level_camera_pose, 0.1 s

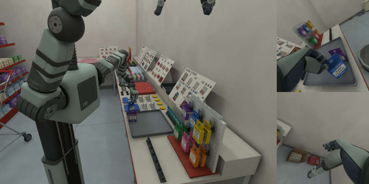R 90 -31 375, 0 100 0, 96 0 -28, 81, tips 13 -10 103, 18 89 104, 3 89 105, -11 90 102. L -46 565 1184, -9 96 -25, -62 14 77, 0, tips 13 -33 104, 20 -44 105, 5 -42 105, -8 -34 48. Base. Camera 1523, 0 38 93, 100 0 0
R523492344500600500596500472081t500500500i500500500m500500500r500500500 L489641546491596475438514577000t500500500i500500500m500500500r500500500 B500500500

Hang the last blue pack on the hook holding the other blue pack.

L489629546491596475438514577000t500493498i499503499m500503498r500499499
